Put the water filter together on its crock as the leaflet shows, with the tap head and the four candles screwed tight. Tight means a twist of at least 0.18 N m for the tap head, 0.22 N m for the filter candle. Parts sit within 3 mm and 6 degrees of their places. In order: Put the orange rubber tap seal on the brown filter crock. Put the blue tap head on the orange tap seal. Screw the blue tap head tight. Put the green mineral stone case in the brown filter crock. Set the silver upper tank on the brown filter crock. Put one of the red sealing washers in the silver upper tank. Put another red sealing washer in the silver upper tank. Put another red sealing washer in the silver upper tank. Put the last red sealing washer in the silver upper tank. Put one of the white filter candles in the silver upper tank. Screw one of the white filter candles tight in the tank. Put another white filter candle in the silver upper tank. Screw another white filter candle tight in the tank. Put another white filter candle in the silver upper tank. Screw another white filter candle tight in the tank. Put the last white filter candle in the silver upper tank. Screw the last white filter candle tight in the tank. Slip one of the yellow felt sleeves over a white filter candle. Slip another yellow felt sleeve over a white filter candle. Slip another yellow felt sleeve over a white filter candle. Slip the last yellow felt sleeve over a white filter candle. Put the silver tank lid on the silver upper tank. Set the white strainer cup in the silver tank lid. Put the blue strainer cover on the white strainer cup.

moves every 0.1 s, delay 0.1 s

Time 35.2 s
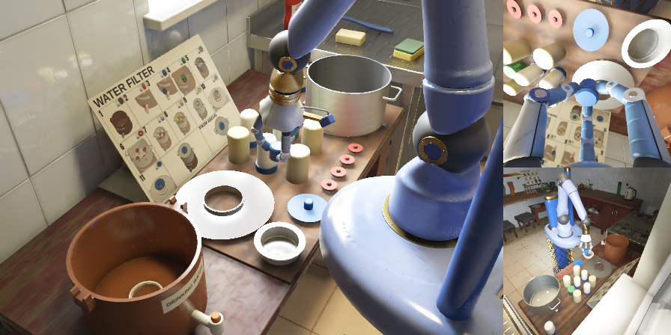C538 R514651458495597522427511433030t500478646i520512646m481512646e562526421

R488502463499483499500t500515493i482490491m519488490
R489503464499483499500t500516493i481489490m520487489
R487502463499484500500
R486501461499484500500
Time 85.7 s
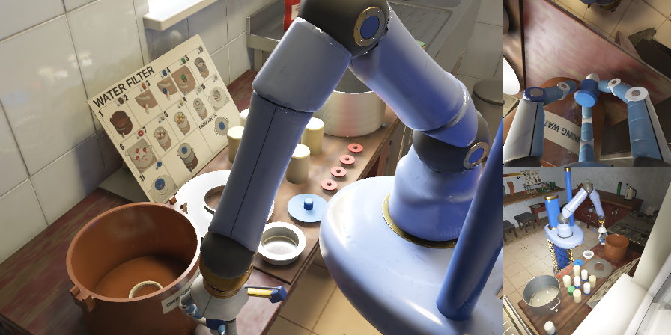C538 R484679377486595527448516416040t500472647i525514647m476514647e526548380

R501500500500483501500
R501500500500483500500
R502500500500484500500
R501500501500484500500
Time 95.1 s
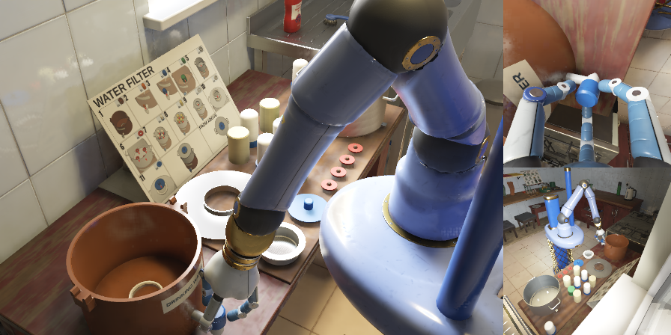C538 R484679378470595498555516418040t500472647i525514646m476514647e537546367

hold
Rt500504500i497499500m503498500
Rt500506500i496498500m504498500
Rt500506500i496498500m504498500
Rt500506500i496498500m501500500
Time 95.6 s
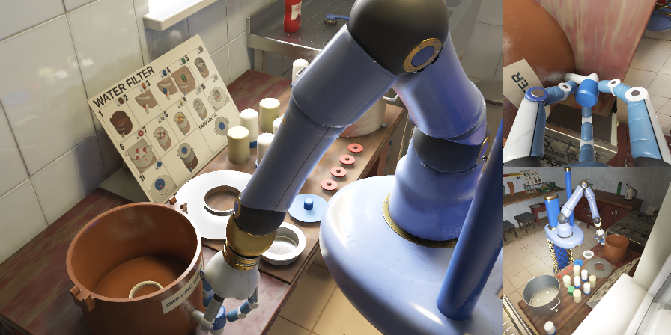C538 R484679377470595498555516418036t500475647i523513646m477513647e537546367

R500500500500501500500t500504498i497498498m505497498
R500500499500505500500t500508496i490494496m511493495
R500500499500509500500t500513494i485491493m517490492
R500500500500513501500t500514494i483491492m517490492
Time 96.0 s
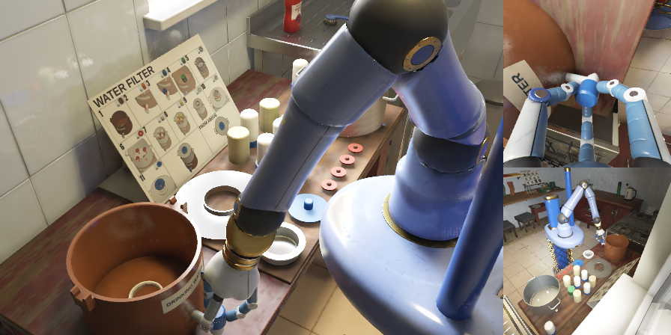C538 R484679377470595499552516416032t500477647i522512646m479513647e537546368

R500500500500515501500
R500500499500516500500
R499499499500516500500i484492493
R499499499500516500500e490497520
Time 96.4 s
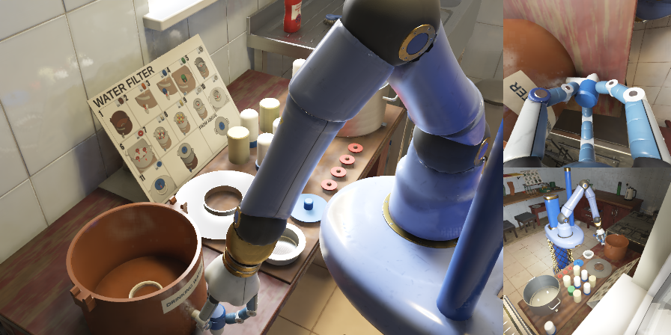C538 R484679377470595506533516407030t500478647i521511646m480512646e535545372

R500499499500517500500e492499514
R500499499499517500500e495501507
R500499499500516500500i484493493m515489492e497502503
R500500499500516501500e496502501
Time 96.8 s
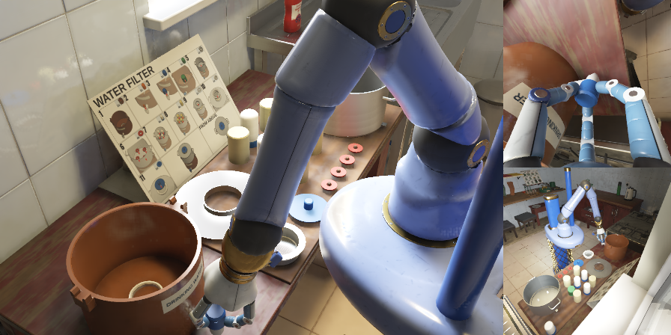C538 R484679377472595513508516402030t500478647i521511646m480513646e531544378

R500500499500517501500e496503499
R500500499500516500500
R499500499500516500500
R499500499500516500500
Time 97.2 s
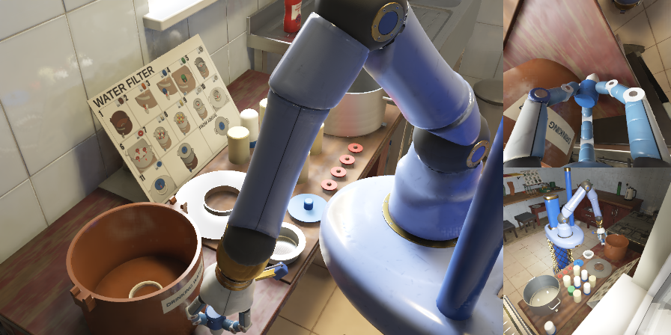C538 R484679377476595520483516403030t500478647i520512646m479512646e529545378

R499500499500517501500
R499500500500517501500
R499499500500516500500
R499500500500516500500
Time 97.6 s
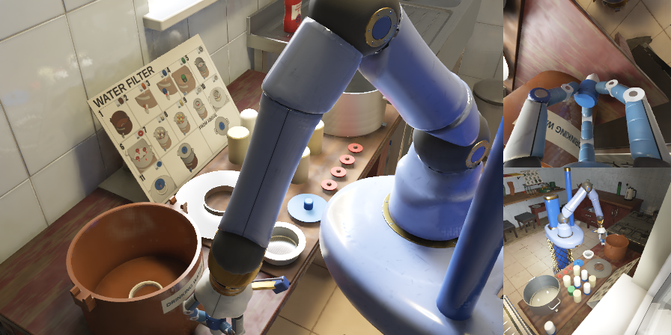C538 R484679377482595525459516410030t500478647i520512646m480512646e528547378

R499500500500516501500
R499500500501514500500
R499500500501510500500
R499500500500505501500
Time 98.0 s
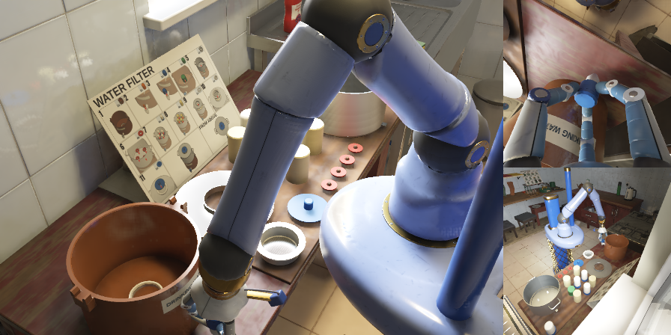C538 R484679376489595529439516422030t500478647i520512646m480512646e526549378

hold
R500500501500500500500
hold
hold
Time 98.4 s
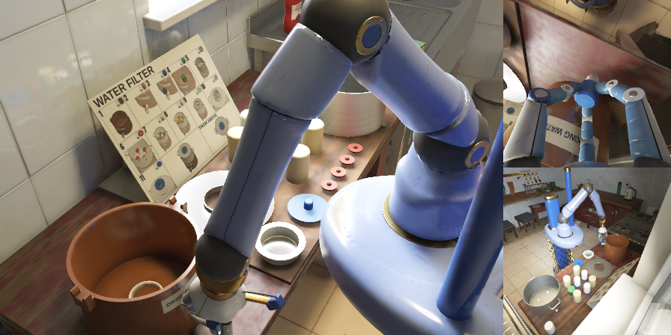C538 R484679376490595529436516425030t500478647i520512646m480512646e526549378

Rt500509496i489495496m511492495
Rt500503499i497498499m503498499
Rt500499500i501500500m499500500
Rt500499500i501501500m499501500
R500500500t500498500i501501500m499501500
Rt500498500i502501500m498501500
Rt500497500i502502500m497501500
Rm498501500
Rt500498500i501501500m499500500
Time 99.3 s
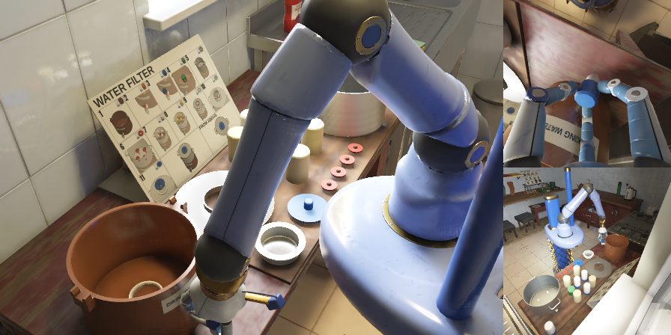C538 R484679376490595529436516425038t500474647i524513646m476514647e526549378

hold
R500500500500499500500t500499500
R500500501500495500500i500500501
R500500501500491500500
R501499501500487500500
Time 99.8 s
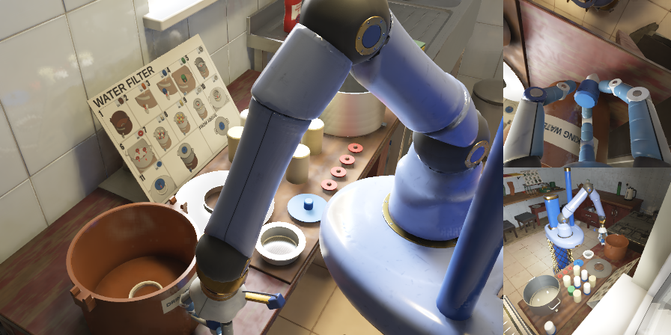C538 R484679376489595529439516423041t500472647i525515646m475514647e526549378

R501499501500485500500
R501499501500484500500
R501499500500483500500
R501500500500483500500
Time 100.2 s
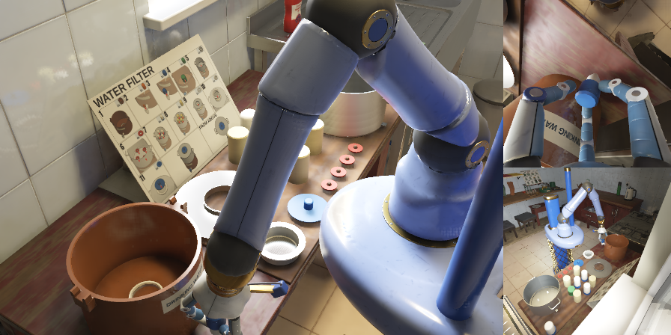C538 R484679377483595526457516411041t500472647i525515647m475514647e527547378

R500500500500484500500
R500500500500484500500
R501500501500483500500
R501499501500483500500
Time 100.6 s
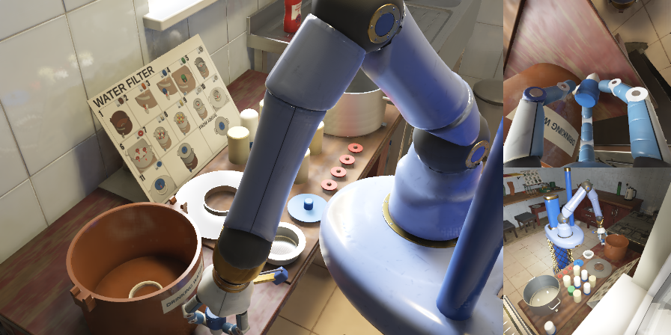C538 R484679377477595521480516403041t500472647i525515647m475514647e529546378

R501499501500484500500
R501499501500484500500
R501499501499484500500
R500499501499484500500
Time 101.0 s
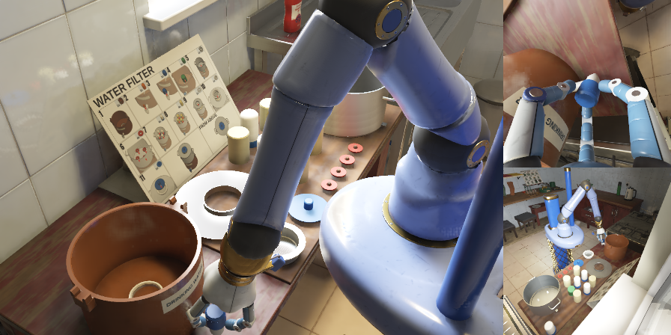C538 R484679377473595514505516401041t500472647i524514647m475514647e531544378

R500500501500484500500
R500500501500483500500
R501500501500484500500
R501499501500484500500
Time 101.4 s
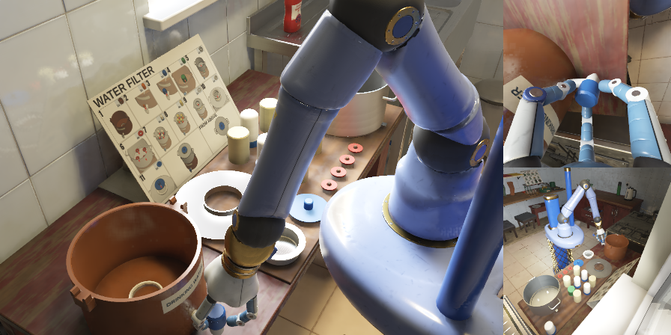C538 R484679377470595506530515406041t500472647i524514647m475514647e534544374

R499498500500484501500e512507476
R499498501500487501500e508506484
R500499500500490500500e503503493
R500500500500495500500e500501497
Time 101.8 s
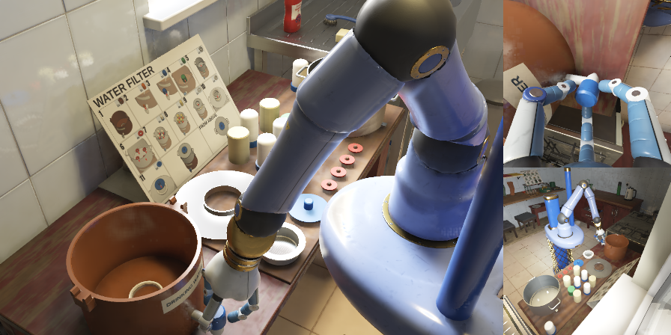C538 R484678377469595499551516415041t500472647i524514647m475514647e539547365

hold
hold
Rt500501500i499499500m501500500
Rt500506500i495497500m505497500
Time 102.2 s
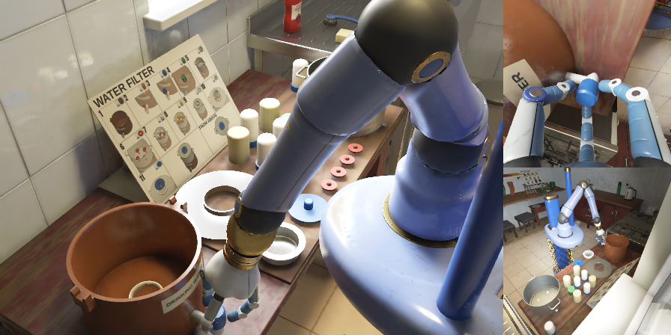C538 R484678377469595498555516418041t500472647i524514647m475514647e539547364

hold
Rt500506500i495497500m505497500
Rt500503498i496497498m504497498
Rt500508496i489494495m511494495
Rt500513494i484490491m517490491
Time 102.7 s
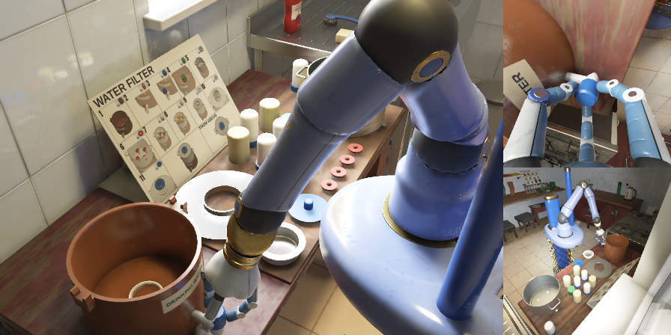C538 R484678377469595498554515418033t500476647i521512647m478513647e539547364

R500499500500502500500t500514494i483490491m517490491
R500499500500506500500
R500499500500511500500i484492493
R500500500500515500500t500510496i486493494m514491494
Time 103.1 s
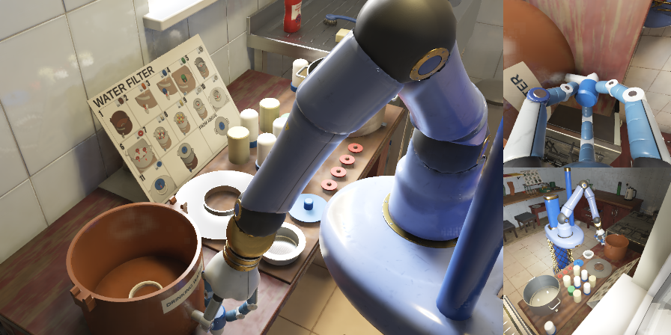C538 R484679377470595500549515414031t500477646i521511646m479512646e538547365

R500500500500516500500t500509497i488495495m511493495e491494520
R500500500500517501500e486493531
R499500500500517501500e485495530
R499500499500516500500t500509496i488494495m514492494e488499520
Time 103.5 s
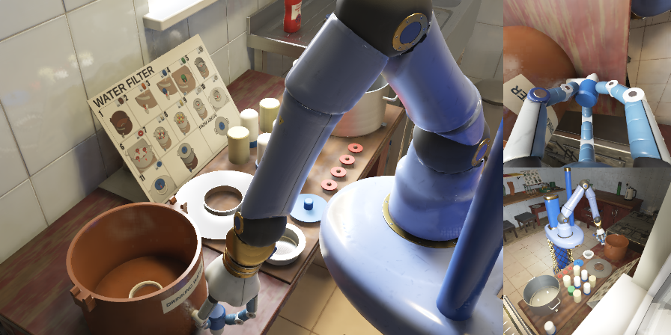C538 R484679377470595507526516405032t500478646i521512646m478513647e535544373

R499500499500516499500t500510496i486492494m515490493
R499500499500516500500t500511495i484492493m516489492
R499501499500517500500t500512494i483492492
R499501499500517500500t500512495
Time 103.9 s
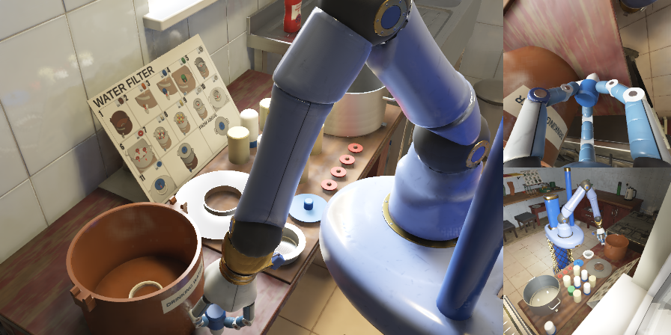C538 R484679377473595515502516401031t500477646i521512646m479513646e531544379

R499501499500516500500m516489492
R499501499500516500500
R499501499500517500500
R499501500500517500500
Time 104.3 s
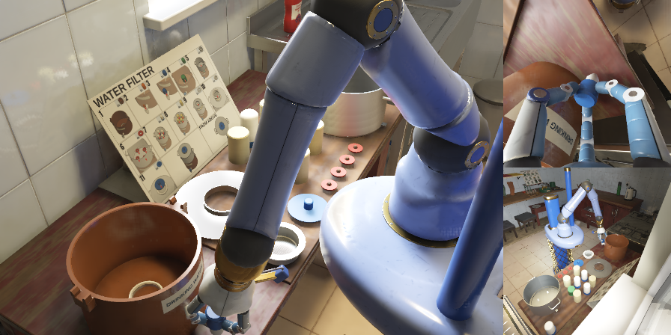C538 R484679377478595521477516404031t500477646i520511646m479512646e529546380

R499501500500516500500
R498500500500516500500
R498500500500516500500
R498501500500517500500i483494493
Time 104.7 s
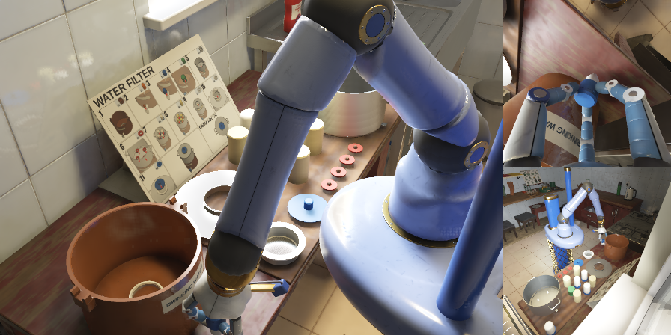C538 R484679376484595526454516413031t500477646i520511646m479512646e527547380

R499501501501515500500
R499501500501512501500
R499501500500508501500
hold
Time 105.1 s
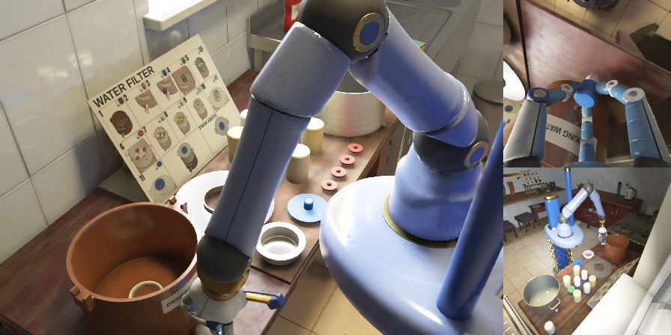C538 R484679376489595529437516424031t500477646i520512646m479512646e525549379

hold
Rt500509497i489495496m512492495
Rt500503499i497499499m504498499
Rt500499500i501500500m499500500
Rt500499500i501501500m499501500
Rt500498500i501501500m499501500
Rt500498500i502502500m498501500
hold
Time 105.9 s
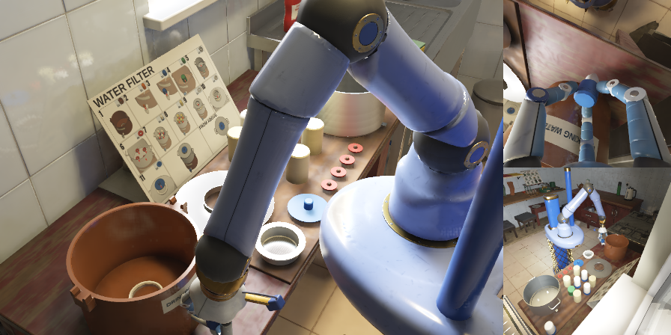C538 R484679376489595529436516425035t500475647i522512646m477513647e525549379

hold
Rt500499500
Rt500499500
R500499500500499500500t500499500
R500499501500495500500
R500500501500491500500t500499500i501500501
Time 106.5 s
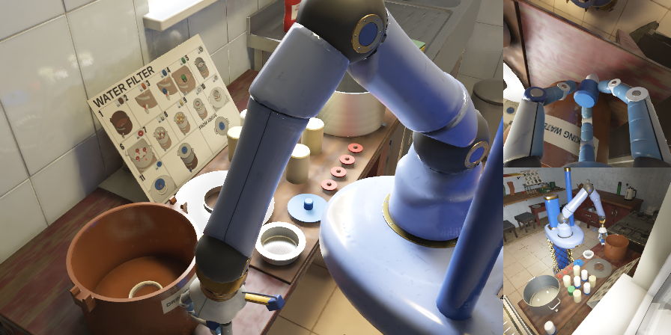C538 R484679376489595529436516425040t500472647i524514646m475514647e525549379

R500500501500487500500
R501499501500485500500
R501499500500484500500
R501499500500483500500
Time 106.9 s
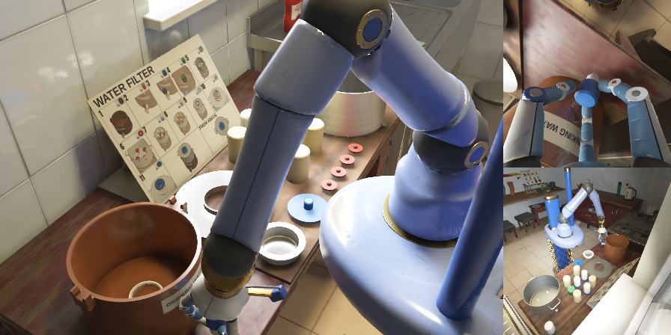C538 R484679377484595527451516414041t500472647i525514647m475514647e526548379

R501500500500483500500
R501500500500484500500
R501499500500484500500
R501499501500483500500
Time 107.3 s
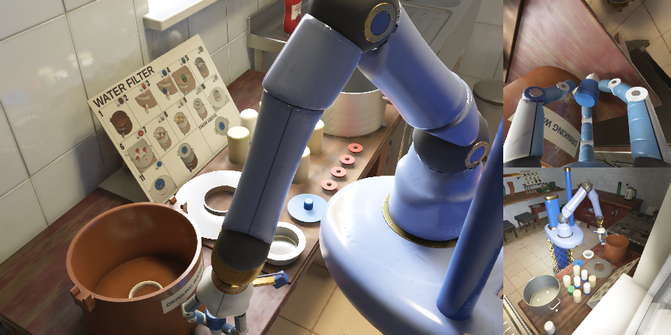C538 R484679377478595522474516405041t500471647i525514647m475514647e528546379

R501499501500483500500
R501500501500484500500
R500500501500484500500
R500499501500483500500
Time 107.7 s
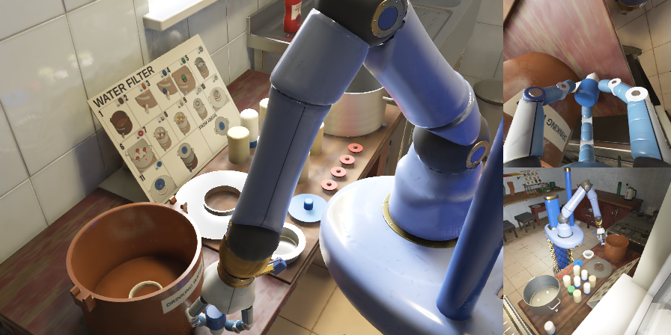C538 R484679377473595516499516401041t500471647i525514647m475514647e530545379

R500499501500484500500
R500500501500484500500
R500500500499484500500e513503475
R501500501500484500500e519507462
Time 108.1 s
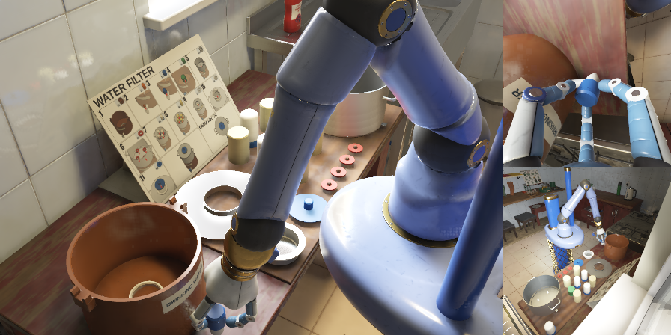C538 R484679377470595509524516404041t500471647i525514647m475514647e532544377

R501499500500483500500e517509464
R500499500500484500500
R499499502500487501500
R500500502500490501500
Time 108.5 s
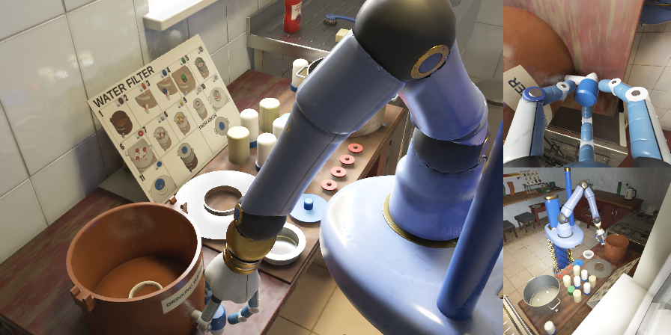C538 R484679377470595500547515413041t500471647i525514647m475514647e538547365

R500500500
hold
R500499500500500500500
hold
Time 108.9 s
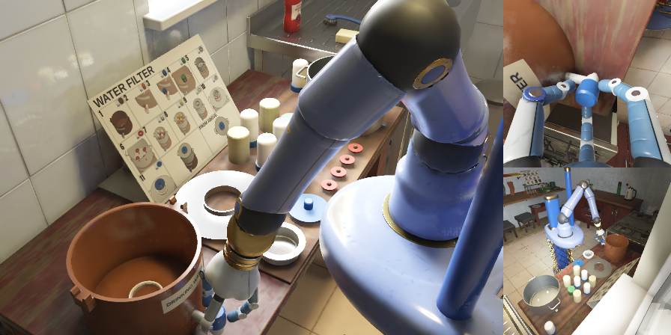C538 R484679377469595498555516418041t500471647i525514647m475514647e539548363

hold
Rt500504500i496498500m504498500
Rt500506500i495497500m505497500
Rt500506500i495497500m505497500
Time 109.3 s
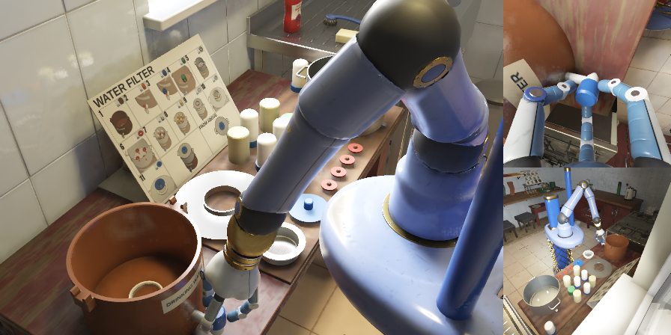C538 R484679377469595498555516418037t500474647i523513647m477513647e539548363

Rt500501500i497499500m501500500
Rt500506498i493496497m507496497
Rt500511495i486492493m514492493
R500500500500501500500i487493494
R500500501500505500500t500509496m512493494
R500500500500509500500
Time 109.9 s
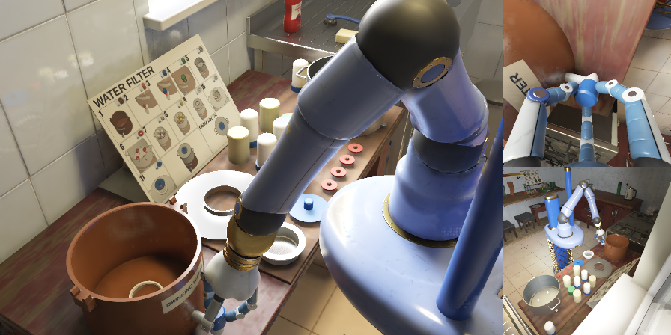C538 R484679377469595498553516417031t500477647i520512647m479512647e539548363

R500500500500513500500
R500500500500515500500
R500501500500516500500e488492527
R499500500500517500500t500509496m513492494e482492538
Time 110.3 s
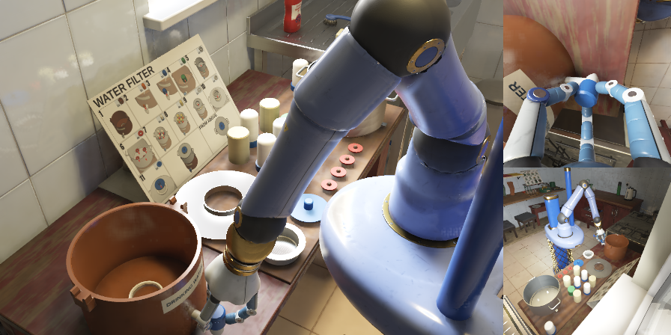C538 R484679377470595504536516408031t500477646i520512646m479512646e537546366

R499499500500517500500e485495531
R499499500500516500500t500510496i487492494m515491493e490499518
R499499500500516500500t500512495i485491492m516490492e493501509
R500499499500517500500i484491492m516489492e495502504
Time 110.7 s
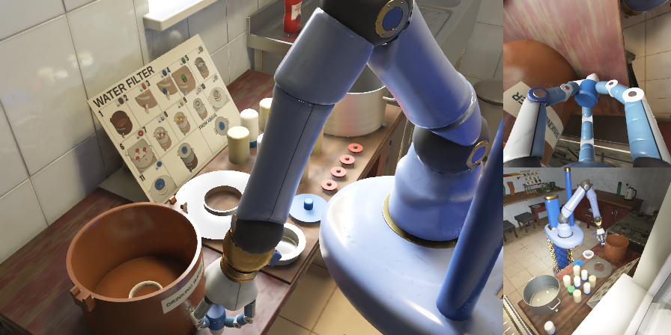C538 R484679377472595512512516402031t500477646i520512646m480513646e531544379

R500500500500517500500e496502501
R500500500500516501500t500510496i486493494m514490493e497503500
R500499500500517501500t500508497i489494496m511492495e497503499
R499499500500517500500t500509496i487493494m513491494
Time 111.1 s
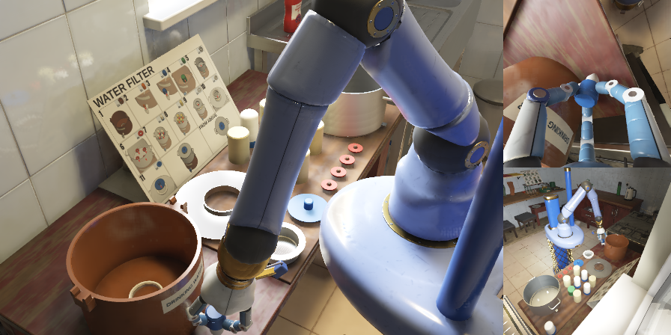C538 R484679377475595519486516402031t500477646i520512646m479512646e529545380

R499500500501516500500t500511496i485492494m515490493
R499500500501516500500t500510496i487493494m513490494
R499500500500516500500t500511496i485492494m514490493
R499500500500517500500t500512495i484491493m516489492
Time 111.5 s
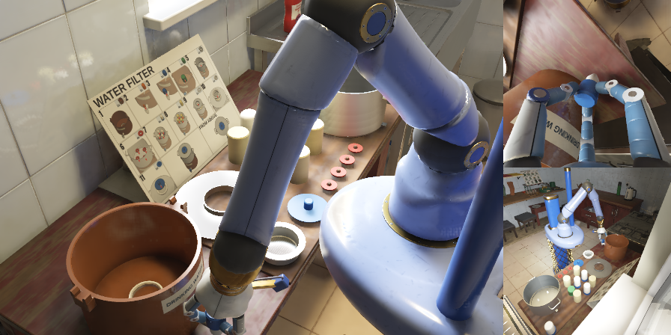C538 R484679376481595525463516409031t500477646i520511646m480512646e527547380

R499500500500517501500
R499500500500516501500
R499500500501513500500
R499500500501510500500
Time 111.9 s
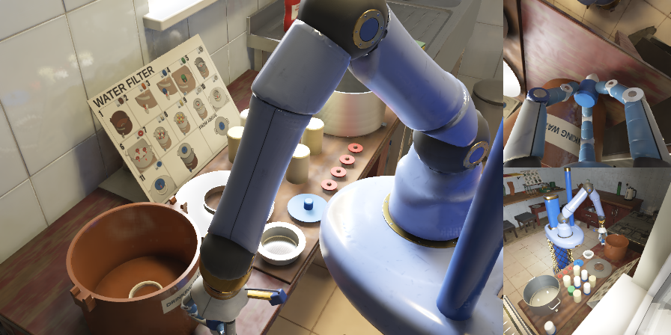C538 R484679376488595528441516421030t500477646i520511646m480512646e525548380

hold
hold
R500500501500500500500t500509496i488495495m511492495
Rt500503499i496498499m503498499
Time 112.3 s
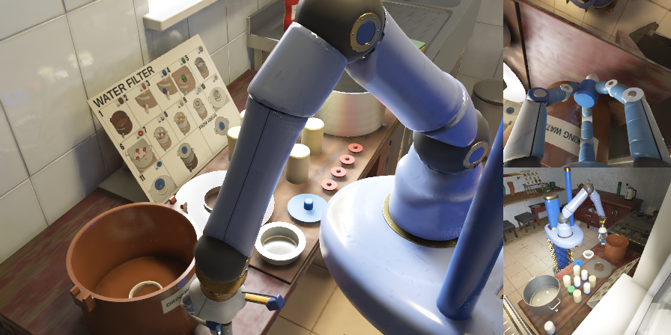C538 R484679376490595529436516425030t500477646i520511646m480512646e525549379

Rt500499500i501500500m499500500
Rt500499500i501500500m499501500
Rt500498500i501501500m499501500
Rt500498500i502501500m498501500
Rt500497500i502501500
Rt500498500i502501500
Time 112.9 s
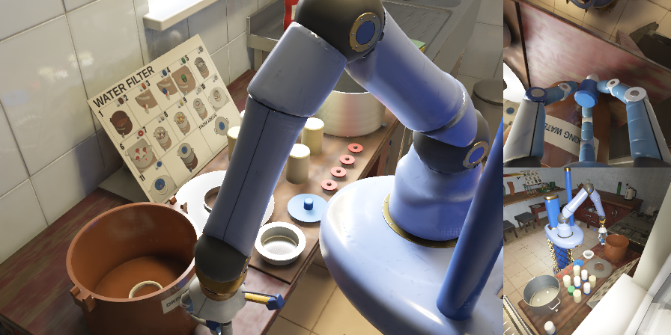C538 R484679376490595529436516425037t500474647i523513646m477514647e524549380

hold
hold
R500500500500499500500m499500500
R500500500500496500500
R501499500500491500500i500501500
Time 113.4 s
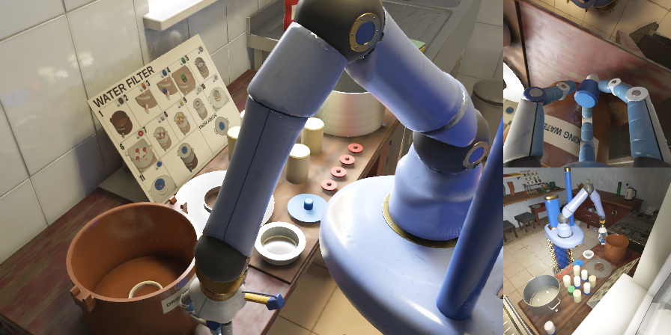C538 R484679376489595529437516424040t500472647i525513646m476514647e524549379

R501499500500487500500
R501500500500485500500
R501500501500484500500
R500499501500483500500
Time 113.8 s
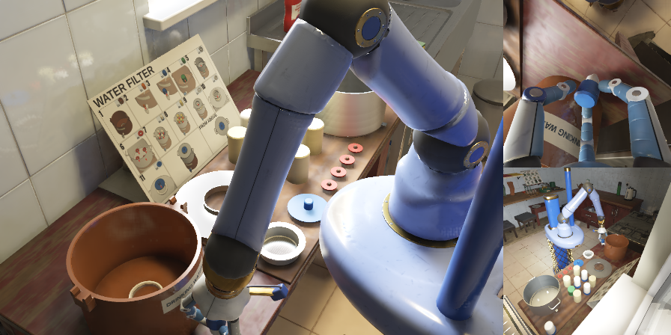C538 R484679376484595527454516413040t500472647i525514646m476514647e526548380

R500499501500483500500
R500500501500484500500
R501500501500484500500
R501500501499483500500
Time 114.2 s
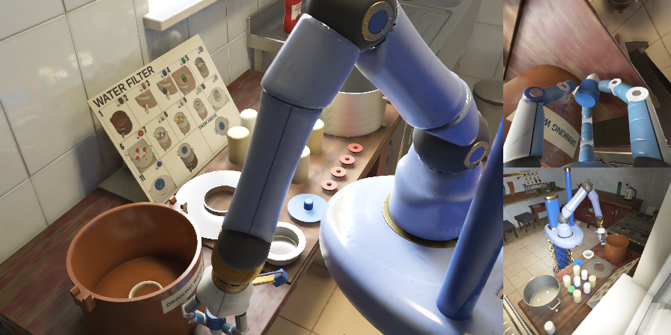C538 R484679377478595522477517404040t500472647i525514646m476514647e527546380

R501500501499484500500
R501500501500484500500
R500499500500483501500
R500499501500483501500
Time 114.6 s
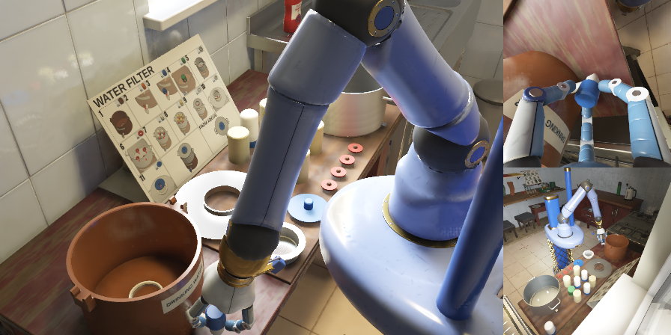C538 R484679377473595515502516401040t500472647i525514646m476514647e529545380

R500499501500484500500
R500500501500484500500
R501500501500484500500e516504469
R502500501500484499500e522510455
